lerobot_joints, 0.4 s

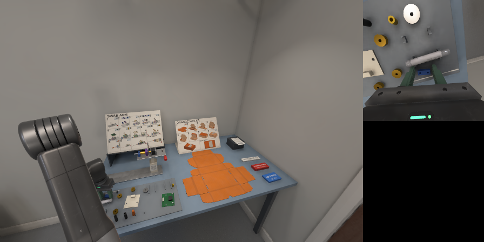R joints -6 47 91 0 42 -137, 549 -14 18, 0 0 -100, 61 80 0, 43. Torso joints 416. Camera -96 -58 707, 71 -58 -40, -63 -78 0
{"j1.pos": -6.0, "j2.pos": 46.7, "j3.pos": 91.0, "j4.pos": -0.1, "j5.pos": 42.4, "j6.pos": -136.6, "grip.pos": 39, "t1.pos": 416.3}

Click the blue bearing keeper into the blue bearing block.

{"j1.pos": -6.1, "j2.pos": 47.3, "j3.pos": 91.1, "j4.pos": -0.1, "j5.pos": 41.6, "j6.pos": -136.5, "grip.pos": 3, "t1.pos": 416.3}
